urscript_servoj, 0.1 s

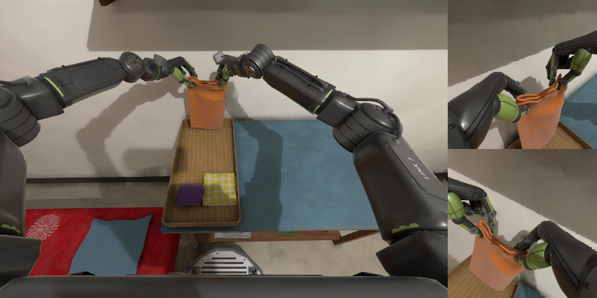R joints 81 17 -73 69 51 -45 49, 697 17 1077, 26 38 -89, 92 19 34, 2, tips 15 34 126, 26 49 125, 8 52 126, -11 43 56, -22 42 51. L joints 95 36 -104 66 136 -20 -12, 697 120 1074, 18 -56 -81, -88 27 -39, 5, tips 15 -36 124, 24 -57 125, 6 -56 125, -10 -43 56, -22 -41 51. Torso joints 450. Base. Head 0 51. Camera 102 1 1413, 62 0 -79, 0 -100 0
servoj([1.4127, 0.3018, -1.2696, 1.1976, 0.8925, -0.7788, 0.8600]) # right
rq_move(251) # right
set_thumb([0.015, 0.034, 0.126]) # right
set_index([0.026, 0.049, 0.125]) # right
set_middle([0.008, 0.052, 0.126]) # right
set_ring([-0.011, 0.043, 0.056]) # right
set_little([-0.022, 0.042, 0.051]) # right
servoj([1.6598, 0.6279, -1.8187, 1.1478, 2.3722, -0.3547, -0.2181]) # left
rq_move(241) # left
set_thumb([0.015, -0.036, 0.124]) # left
set_index([0.024, -0.057, 0.125]) # left
set_middle([0.006, -0.056, 0.125]) # left
set_ring([-0.010, -0.043, 0.056]) # left
set_little([-0.022, -0.041, 0.051]) # left
set_torso([0.450])
set_base([0.000, 0.000, 0.0000])
set_head([0.0017, 0.8985])

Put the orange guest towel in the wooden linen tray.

servoj([1.4065, 0.2880, -1.2694, 1.1674, 0.8774, -0.7506, 0.8492]) # right
rq_move(255) # right
set_thumb([0.018, 0.061, 0.116]) # right
set_index([0.021, 0.038, 0.121]) # right
set_middle([0.005, 0.040, 0.119]) # right
set_little([-0.021, 0.041, 0.051]) # right
servoj([1.6262, 0.6166, -1.7827, 1.1175, 2.3708, -0.3465, -0.2585]) # left
rq_move(255) # left
set_thumb([0.017, -0.055, 0.117]) # left
set_index([0.022, -0.047, 0.121]) # left
set_middle([0.005, -0.048, 0.121]) # left
set_ring([-0.010, -0.044, 0.056]) # left
set_little([-0.021, -0.041, 0.051]) # left
set_base([0.000, 0.000, -0.0001])
set_head([0.0017, 0.8968])
